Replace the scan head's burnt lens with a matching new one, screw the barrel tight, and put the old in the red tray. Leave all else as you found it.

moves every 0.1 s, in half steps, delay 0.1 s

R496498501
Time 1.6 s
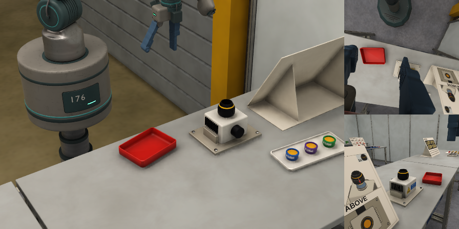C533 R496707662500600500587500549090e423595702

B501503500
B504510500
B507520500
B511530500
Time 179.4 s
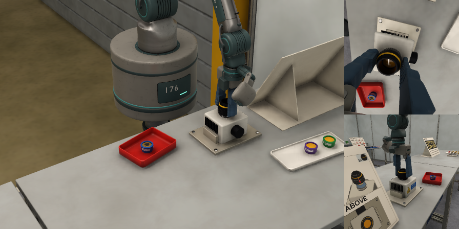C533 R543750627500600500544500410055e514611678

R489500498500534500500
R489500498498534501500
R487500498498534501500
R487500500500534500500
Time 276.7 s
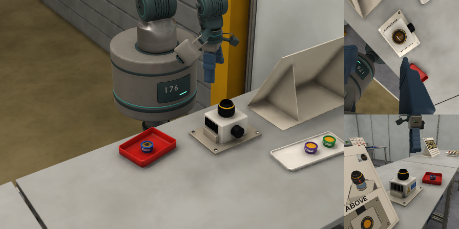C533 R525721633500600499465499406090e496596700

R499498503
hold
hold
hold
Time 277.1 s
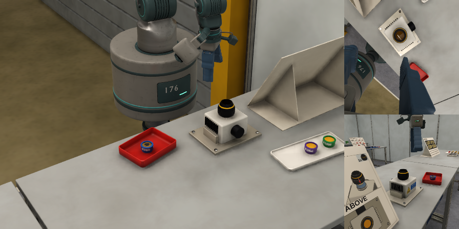C533 R525720633500600500465499406090e495595701

hold
hold
hold
hold
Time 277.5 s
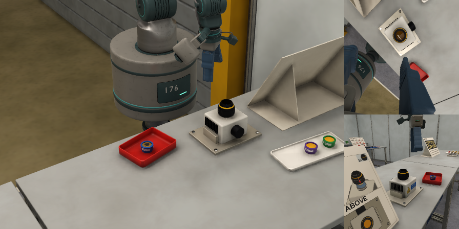C533 R525720633500600500465499406090e495595701

hold
hold
hold
hold
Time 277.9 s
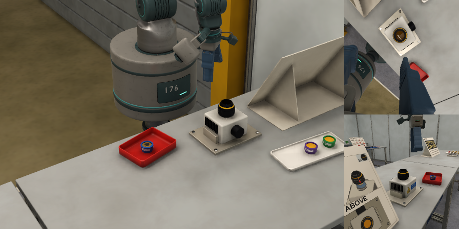C533 R525720633500600500465499406090e495595701

done
